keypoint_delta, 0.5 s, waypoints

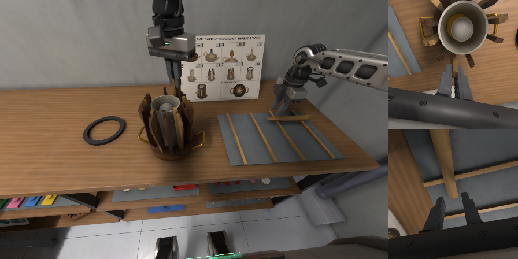R 346 355 430, 0 100 0, 6 0 -100, 31. L -56 197 371, -1 100 0, -92 -1 38, 7. Base. Head -5 48. Camera 427, 0 74 67, 100 0 0

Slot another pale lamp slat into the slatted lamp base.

R500500500 L493503503509499495496499500 B500500500
